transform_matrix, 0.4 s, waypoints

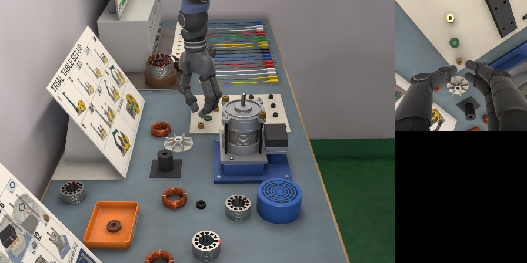R 828 -300 79, -5 2 -100, -95 31 5, 16, tips 0 -20 177, 15 18 178, -15 19 178. Base. Camera 383 782 727, 33 -78 -53, -93 -37 -3
matrix: -0.315 -0.948 -0.052 0.828 -0.949 0.315 0.017 -0.300 0.000 0.055 -0.999 0.079; gripper: 0.016; thumb: 0.000 -0.020 0.177; index: 0.015 0.018 0.178; middle: -0.015 0.019 0.178
base: 0.000 0.000 0.000

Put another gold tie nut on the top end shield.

matrix: -0.142 -0.989 -0.041 0.832 -0.990 0.141 0.011 -0.304 -0.005 0.042 -0.999 0.029; thumb: 0.000 -0.020 0.176
